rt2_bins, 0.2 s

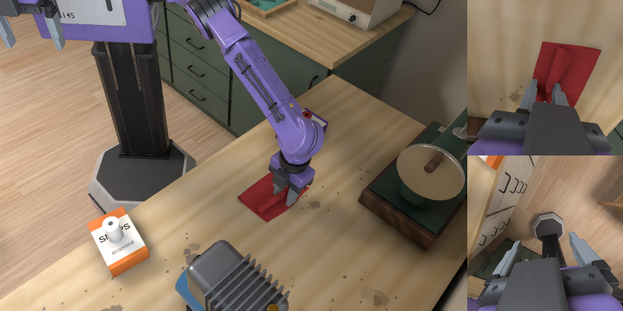R 419 -12 322, 0 0 -100, 0 -100 0, 94. L 577 549 21, 0 0 -100, -73 -69 0, 32. Camera 1099 400 763, -66 2 -75, -2 100 4

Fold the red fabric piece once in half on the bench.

0 128 128 128 128 128 128 0 135 135 128 128 128 128 168
